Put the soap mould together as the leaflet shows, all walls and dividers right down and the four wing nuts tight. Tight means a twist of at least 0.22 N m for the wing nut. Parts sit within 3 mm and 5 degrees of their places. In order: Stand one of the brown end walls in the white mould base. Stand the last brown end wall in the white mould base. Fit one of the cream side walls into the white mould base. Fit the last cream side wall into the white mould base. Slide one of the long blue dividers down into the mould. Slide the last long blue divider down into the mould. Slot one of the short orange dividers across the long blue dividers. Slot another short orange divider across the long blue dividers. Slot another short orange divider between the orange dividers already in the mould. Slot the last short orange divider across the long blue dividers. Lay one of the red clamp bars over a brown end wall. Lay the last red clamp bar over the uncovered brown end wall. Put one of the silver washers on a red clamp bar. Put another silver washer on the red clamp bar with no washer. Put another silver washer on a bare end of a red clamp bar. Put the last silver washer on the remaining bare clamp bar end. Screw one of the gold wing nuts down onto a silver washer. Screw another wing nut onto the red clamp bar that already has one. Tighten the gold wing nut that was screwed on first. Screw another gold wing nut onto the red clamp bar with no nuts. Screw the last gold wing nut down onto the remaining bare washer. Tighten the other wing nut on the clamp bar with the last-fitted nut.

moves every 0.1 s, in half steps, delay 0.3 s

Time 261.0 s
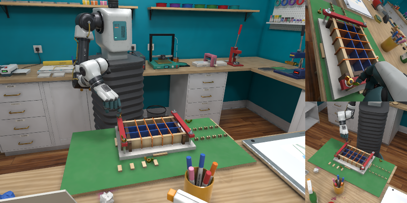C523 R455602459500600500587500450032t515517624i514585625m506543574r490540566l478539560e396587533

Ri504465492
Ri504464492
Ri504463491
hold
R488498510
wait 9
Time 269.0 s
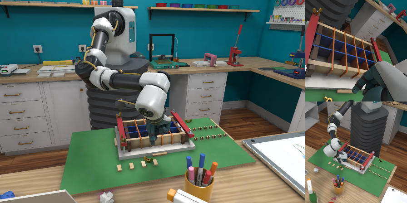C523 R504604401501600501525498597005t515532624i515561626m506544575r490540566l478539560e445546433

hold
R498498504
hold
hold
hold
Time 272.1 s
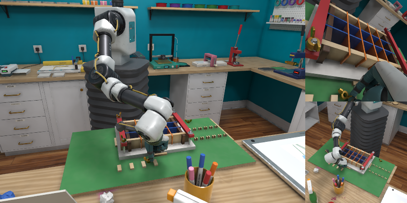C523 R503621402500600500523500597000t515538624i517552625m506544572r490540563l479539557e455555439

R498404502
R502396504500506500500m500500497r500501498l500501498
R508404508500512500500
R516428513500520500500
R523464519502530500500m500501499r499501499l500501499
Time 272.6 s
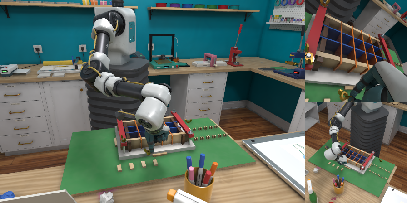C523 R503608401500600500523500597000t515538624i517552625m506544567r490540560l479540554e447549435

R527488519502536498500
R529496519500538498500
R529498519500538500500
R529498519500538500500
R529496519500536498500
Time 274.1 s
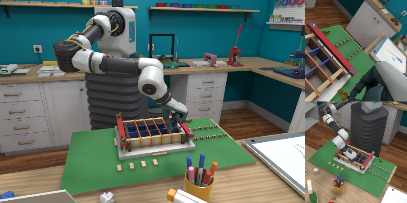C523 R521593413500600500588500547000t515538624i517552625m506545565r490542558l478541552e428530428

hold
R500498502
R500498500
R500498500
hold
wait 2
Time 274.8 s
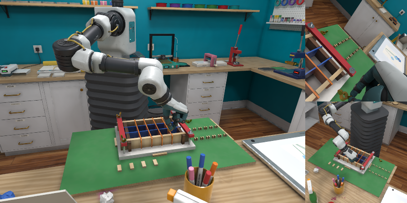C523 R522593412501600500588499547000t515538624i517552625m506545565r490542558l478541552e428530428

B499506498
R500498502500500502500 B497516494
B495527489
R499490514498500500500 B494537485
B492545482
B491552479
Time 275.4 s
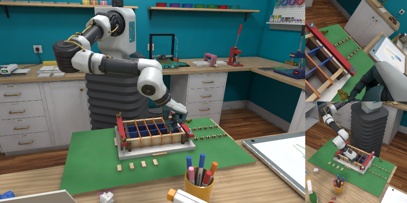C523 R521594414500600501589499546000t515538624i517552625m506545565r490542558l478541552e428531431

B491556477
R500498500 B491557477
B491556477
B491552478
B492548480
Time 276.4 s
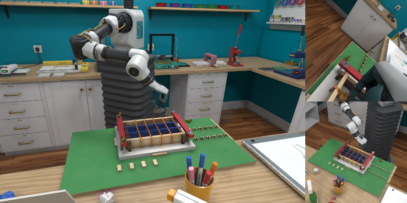C523 R508593461500600500595500532000t515538624i517552625m506545565r490542558l478541552e419531493

hold
hold
hold
hold
hold
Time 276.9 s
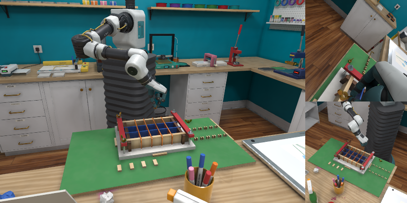C523 R507594463500600500595500531000t515538624i517552625m506545565r490542558l478541552e419531495

hold
hold
hold
hold
R510496506500510500500
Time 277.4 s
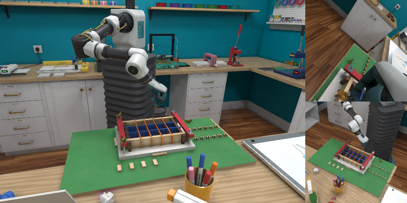C523 R508593464500600500595500531000t515538624i517552625m506545565r490542558l478541552e419530495

R518496511502520498500
R525496513502528498500
R529496513502534498500
R533498513502538498500t500505499
R533498515502540496500
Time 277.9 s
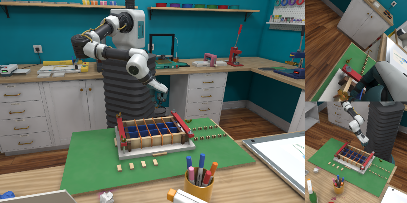C523 R509594464501600501597499524000t515538624i517552625m506545565r490542558l478541552e418531495

R533496515502540496500
R533498515502540498500
R533498513502538498500
R533498513502538498500
R533498513502538498500
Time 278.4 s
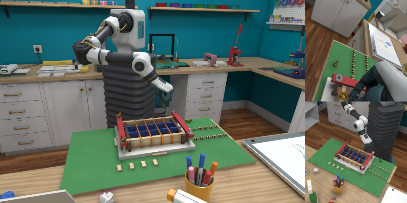C523 R518594467503600503599497490000t515538624i517552625m506545565r490542558l478541552e418540499

R531498513502536498500
R526500511500528498500
R518504509500520498500
R508516506500510500500
R502524504500504500500
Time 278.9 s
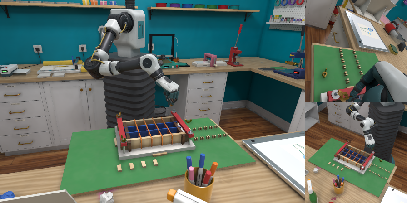C523 R526594471506600504590496457000t515538624i517552625m506545565r490542558l478541552e428561510

R502518502
hold
hold
hold
hold
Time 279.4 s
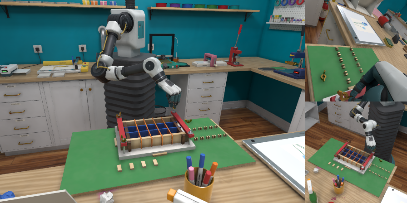C523 R528598472507600504586496449000t515538624i517552625m506545565r490542558l478541552e433569516

R500500502500500504500
R502502502502498508500
R504502502
R502502502
hold
R500500502
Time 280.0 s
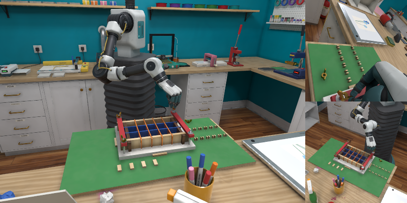C523 R529599472504600505586499449000t515538624i517552625m506545565r490542558l478541552e435570517

R500502502
R500504502
R502504502
R502504502
hold
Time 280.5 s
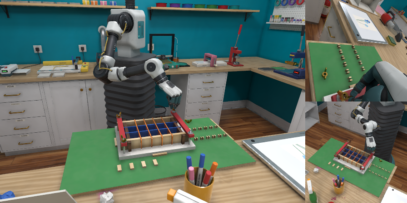C523 R529600471504600505586499449000t515538624i517552625m506545565r490542558l478541552e436570517

hold
R496498508498500502500t501505499i500497499
R491498514498500504500t500501500i500499500
R487498516496500506500t500498500i500500499
R483500515496500506500t500495500i500501499
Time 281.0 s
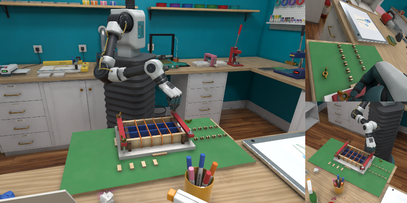C523 R529601472504600505586499449000t515538624i517552625m506545565r490542558l478541552e436571518

R483502515496500504500t500493500i500502499
R481500513496500504500t500483500i499515498m500499503r500500502l501498502
R473500513t501482500i500521498m500499505l500499504
R465500513i500520497m500501504r500499506
R469498521i500513498m500500506l500500503
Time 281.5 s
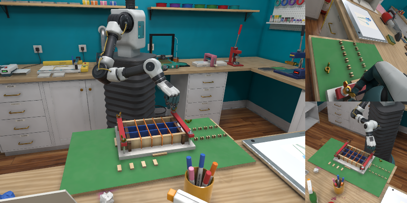C523 R525601474500600501586500449004t514534624i515561626m507545565r490542558l478541553e434571519

R481498531i500501501r500499505
R498498538i500494502m500499504r500500502l500500502
R514498541i501489502r500500502l500500502
R527498531i502489501
R537498520i503490501
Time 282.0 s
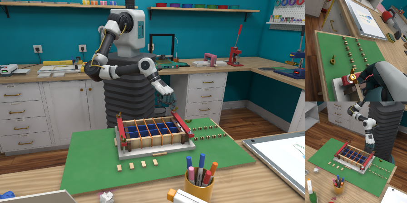C523 R518602479499600500586500449032t515517624i514586624m507544573r490540565l478540557e423567518

R540498502i502495500l501499501
R539500484i501499500
R523500469i500503500
R508500462i500506501
R489500466i499508501
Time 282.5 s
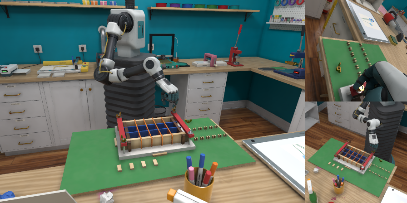C523 R526601483499600500586501449024t515517624i516569625m507544574r490540566l478539559e434576526

R477498471i499508501
R467498485i498508500
R460498502i498503500
R465498521
R477498535i499497500
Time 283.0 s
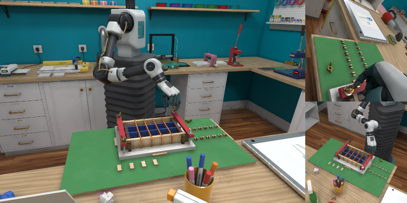C523 R525602475499600500586501450028t515517624i516578626m507544574r490540566l479539560e434572521

R492498542i499494499
R508498540i500492499
R525498531i501491499
R537496522i502493500
R542498504
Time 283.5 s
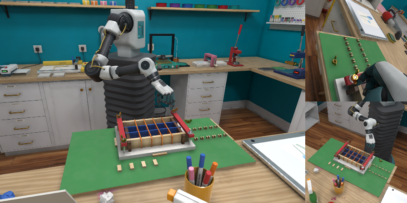C523 R519602480499600500586500449031t515517624i513581625m507544574r490540566l479539560e423568519

R539498488
R525500473i501503500
R511500464i501505501
R495500464i500507501
R481498469i499508501
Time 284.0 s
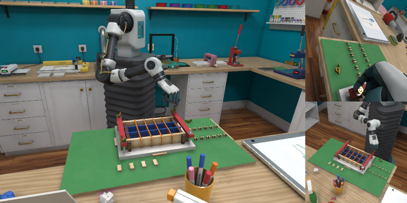C523 R527602482499600500586501449025t515517624i515570625m507544574r490540566l479539560e436577526

R467498483i498507500
R460498498
R465498517i498500500
R475496531i499497500
R490496540i499495500
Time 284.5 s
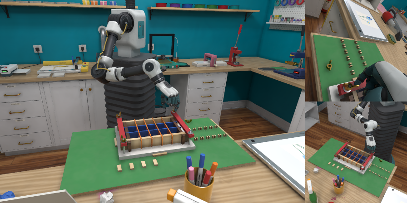C523 R523602474499600500586501450030t515517624i516580625m507544574r490540566l479539560e432571519

R504498542i500493500
R523498535i501492500
R535498523i502492500
R542498508i502495500
R540498492
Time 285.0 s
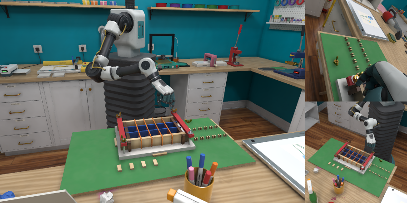C523 R519602482499600500586501449030t515517624i513579625m507544574r490540566l479539560e424570521

R529500473i501502500
R515500465i501504500
R496500462i500507501
R481498467i499508501
R469498479i498508501
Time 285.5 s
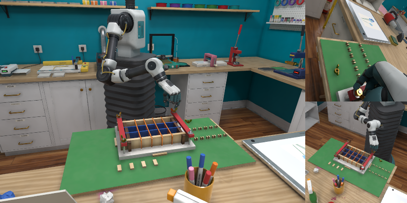C523 R527602480499600500586501449024t515517624i516569625m507544574r490540566l479539560e437577526

R462498494i498505500
R463498515i498501500
R471498531
R486496539i500495499
R502496540i501493499
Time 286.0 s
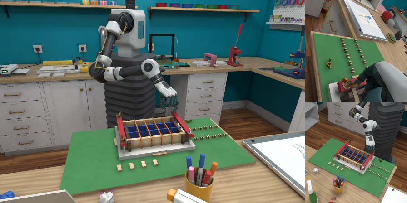C523 R521603475499600500586501449030t515517624i515582626m507544574r490540566l479539560e429570519

R521498535i501491499
R533498527i502492500
R540498512
R540498494
R529500477i501502501
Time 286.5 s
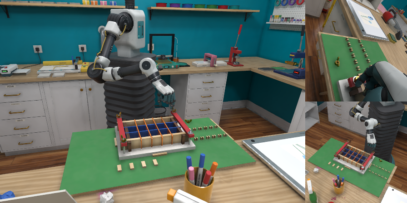C523 R521603483499600500586500449027t515517624i514574625m507544574r490540566l479539560e429574525

R515500471i500504501
R505498476i500506501
Ri499507501
Ri499507500
Ri499507500
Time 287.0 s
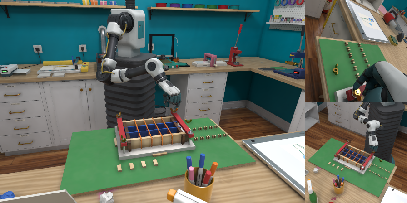C523 R527603479499600500586501449025t515517624i516570625m507544574r490540566l479539560e437576525

Rt500501500i499503500
R502490506t500512500i499490500
R502480512
R504468512500504500500t500511500i500488500
R508458508500510500500t500503500
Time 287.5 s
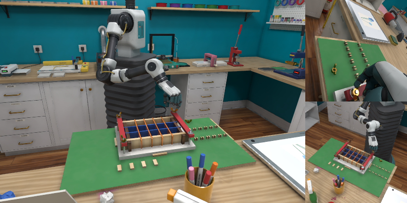C523 R527603479499600500586501450027t515518624i516575625m507544574r490540566l479539560e437576524

R514466505500520500500t499502500i500496500
R522482503500530500500t500502500
R526494503500536502500t500499500
R526498503498538502500t501508498i502490497m500500499r500500499l500500499
R526498503498538500500t500501500i500499500m500500501r501500500l501500500
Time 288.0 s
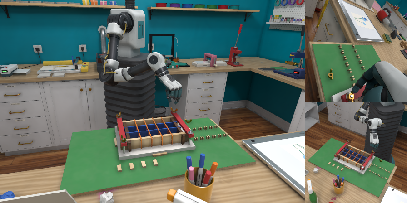C523 R529595480500600500581500441009t515529624i516562626m507544574r490540566l479539560e441577525

R524498503498538500500t500509498i501491497m500500499r500500499l500500499
R524498501500536502500t501515495i502487495m500500497r500500497l501500497
R524498501500536502500t499499501i499504501m499500500r499500500l500500501
R524496503498538500500r500500501l500500501
R524496505498536500500m500500502
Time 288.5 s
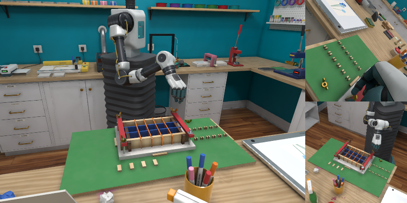C523 R536595480499600500556501417000t515535623i516555624m507544574r490540566l479539559e460583538

R524496503498536500500t500496501
R524498501498538500500
R524504503498538500500
R526514505500536500500
R520542503500528500500
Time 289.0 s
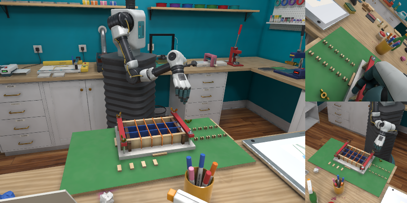C523 R542595480499600500525500403004t515533624i515560625m506544574r490540566l478539559e476581546

R512574500500518500500
R504586502500510500500
R498572504
R498542504
R500516504
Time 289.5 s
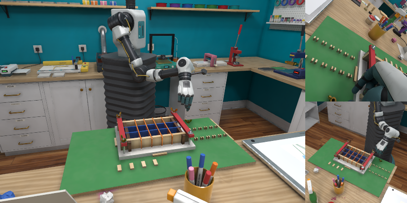C523 R547607480499600501500501400005t515532624i515561625m506544574r490540566l478539559e484579550

R500500502
hold
hold
hold
hold
hold
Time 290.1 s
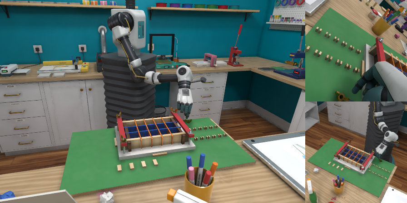C523 R547616480499600501499501400005t515532624i515561625m506544574r490540566l478539559e483580551

R498494502
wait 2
R498500504
R498510504
R498520506
R498526506498500498500
R498524504
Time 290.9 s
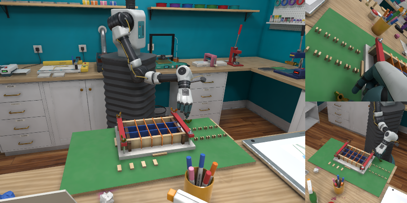C523 R547616480499600501499501400005t515532624i515561625m506544574r490540566l478539559e482580551

R498514502
hold
hold
hold
Rt500505500i500495500
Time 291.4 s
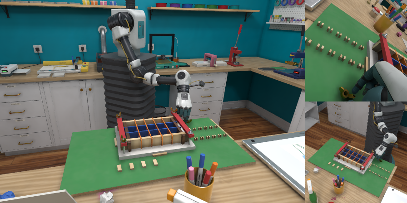C523 R547622481500600500499500400005t515532624i515561625m506544574r490540566l478539559e481581552

hold
Rt500505500i501495500
Rt500505500i501494500
Rt500505500i501495500
Rt500505500i500495499
Rt500502499
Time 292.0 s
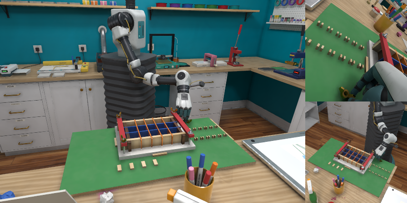C523 R547622481500600500499500400000t515538624i516556626m506544574r490540566l478539559e481581552

Rt501506497i501492497m500500498r500500498l501500499
Rt501507497i501491497m500500497r500500497l501500497
Rt501508497m500500497
Rt501508498i501492498m500500497r500500497
R500482502m500500497r500500497l500500498
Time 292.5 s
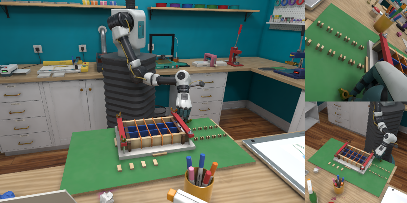C523 R547622481500600500499500400000t515539624i516553626m506544573r490540565l479539559e481581552

R500456502m500500497l500500498
R500426502m500500497r500500497l500501498
R500404504
R498398492500496500500m500500498r500501498l500501499
R495406470500490500500
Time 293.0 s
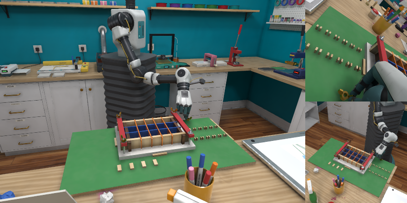C523 R547616481500600500499500400000t515539625i516553626m506544568r490540561l479539555e481581552

R489432437500484498500
R486468411500476498500r499501499l500501499
R482490395498472498500
R482496393498472496500
R484494393498470496500
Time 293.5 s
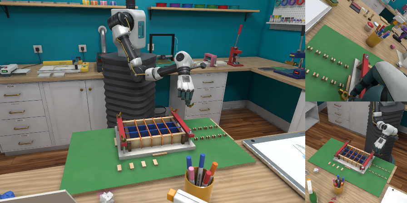C523 R545595471501600500508500400000t515539625i516553626m506544566r490541559l478540554e484577543

R484494395496470496500
R484496397496472496500
R482496395498472496500
R486498409498476496500
R489502435496482496500
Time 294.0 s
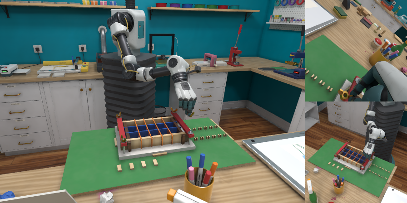C523 R541595442504600499534498406000t515539625i516553626m506544566r490542558l478541553e475569521

R493510464496488496500
R496520488498496498500
R500520500
R500510504
R500500504
